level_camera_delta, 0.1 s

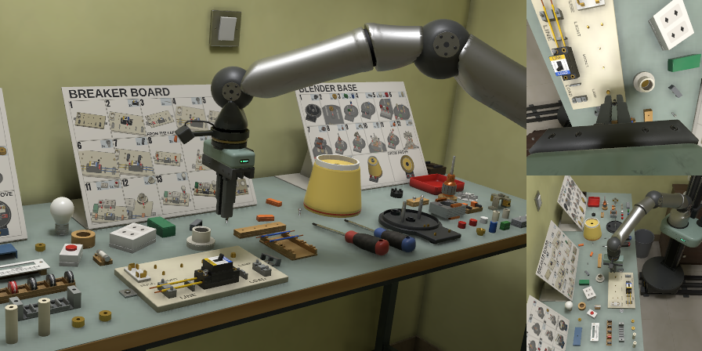R -37 399 1180, 0 100 0, -54 0 84, 9. Camera 500, 2 27 96, 100 -9 0

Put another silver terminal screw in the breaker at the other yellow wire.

R489498467500515500508
